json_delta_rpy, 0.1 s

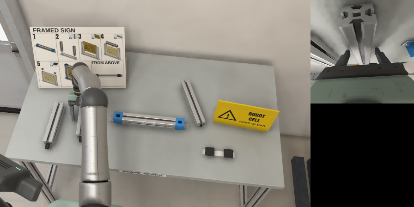R 538 182 21, -58 -5 -82, 10 -99 -1, 77. Camera -268 -197 1475, 54 4 -84, 10 -99 2

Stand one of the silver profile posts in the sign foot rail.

{"arm": {"grip": 0.34}}
